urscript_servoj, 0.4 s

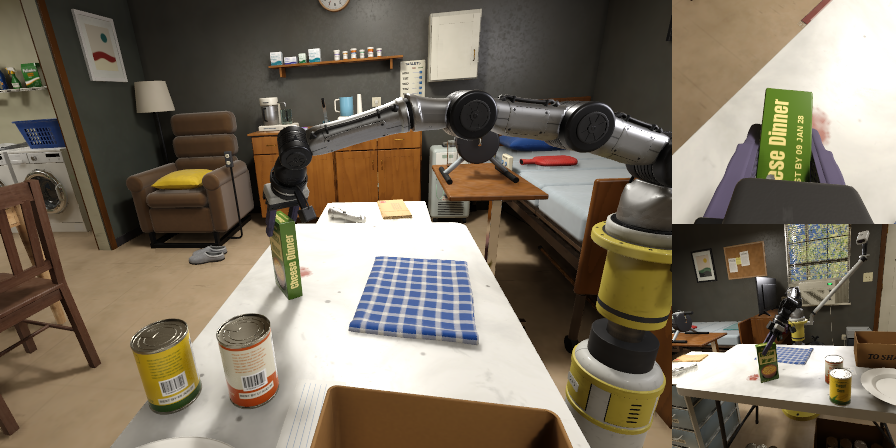R joints -9 69 3 31 -37 64 76, 723 -17 149, 35 -49 -80, -81 -59 0, 35. Camera 476 694 419, 16 -93 -34, -99 -14 -6
servoj([-0.1551, 1.2049, 0.0516, 0.5364, -0.6437, 1.1129, 1.3219])
rq_move(145)

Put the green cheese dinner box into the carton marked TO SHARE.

servoj([-0.1862, 1.0761, 0.0602, 0.6121, -0.6354, 1.1408, 1.3064])
rq_move(157)
